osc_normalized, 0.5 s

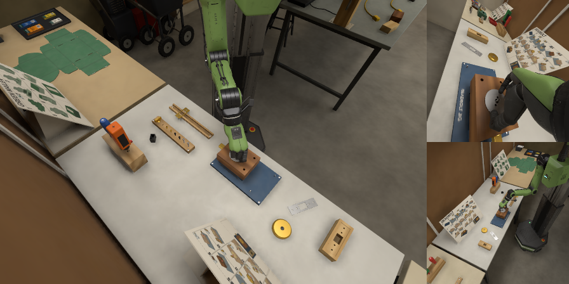R 506 -121 88, 1 -2 -100, 99 13 1, 28, tips 15 15 114, 16 73 113, 6 44 71, -10 40 63. Base. Camera 901 -270 806, -54 8 -84, 13 99 1

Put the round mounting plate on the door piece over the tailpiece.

[0.001, -0.002, -0.002, 0.195, 0.029, -0.281, 0.22, -0.006, -0.073, -0.005, -0.008, 0.070, 0.002, 0.000, 0.000, 0.028, 0.000, 0.001, 0.021, 0.000, 0.000, 0.000]
